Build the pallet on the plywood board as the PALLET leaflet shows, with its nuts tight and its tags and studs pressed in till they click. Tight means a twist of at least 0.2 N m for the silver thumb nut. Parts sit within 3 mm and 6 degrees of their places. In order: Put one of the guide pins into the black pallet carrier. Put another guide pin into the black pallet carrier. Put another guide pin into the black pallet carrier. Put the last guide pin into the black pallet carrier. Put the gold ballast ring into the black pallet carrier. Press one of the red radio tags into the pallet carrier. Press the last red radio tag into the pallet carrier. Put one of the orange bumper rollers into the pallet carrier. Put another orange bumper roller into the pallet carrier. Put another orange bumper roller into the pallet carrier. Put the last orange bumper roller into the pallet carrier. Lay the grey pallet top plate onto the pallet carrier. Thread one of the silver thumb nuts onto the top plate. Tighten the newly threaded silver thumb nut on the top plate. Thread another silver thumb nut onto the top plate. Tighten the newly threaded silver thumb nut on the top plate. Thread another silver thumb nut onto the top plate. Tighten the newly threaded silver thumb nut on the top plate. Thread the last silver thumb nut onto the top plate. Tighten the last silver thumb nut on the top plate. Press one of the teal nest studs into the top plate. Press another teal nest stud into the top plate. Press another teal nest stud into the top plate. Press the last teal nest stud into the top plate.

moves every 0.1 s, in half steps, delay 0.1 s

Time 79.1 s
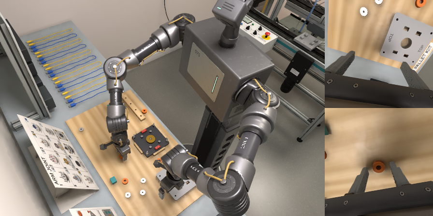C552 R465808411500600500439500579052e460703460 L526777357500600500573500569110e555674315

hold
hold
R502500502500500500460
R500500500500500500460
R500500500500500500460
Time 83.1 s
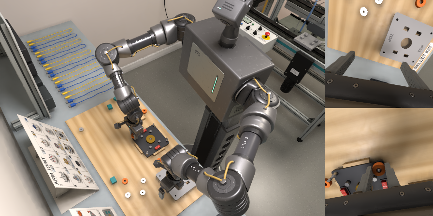C552 R480800436500600500439500579029e449698478 L526777357500600500573500569110e555674315

R500512502
R500512500
R500512500
R500510500
R500512500
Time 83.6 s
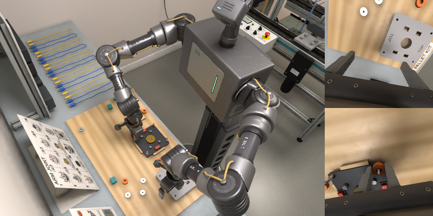C552 R480804436500600500439500579029e450701478 L526777357500600500573500569110e555674315

R500510500
hold
hold
R502502500500500500515
R502500500500500500509
hold
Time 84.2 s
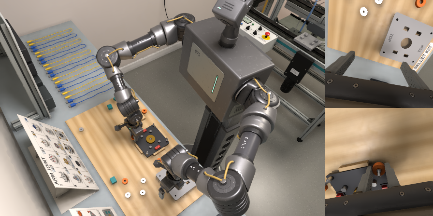C552 R480805436500600500439500579041e450702478 L526777357500600500573500569110e555674315

hold
hold
hold
R500500500500500500504
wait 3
R500492502
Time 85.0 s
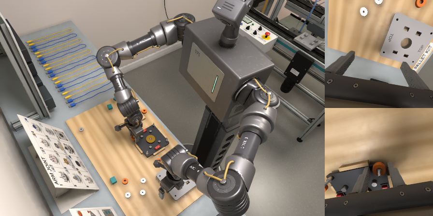C552 R480805436500600500439500579042e450702478 L526777357500600500573500569110e555674315

R500476502
R501456510
R506438529
R514438557500500500504e477454538
R520462584e477472554
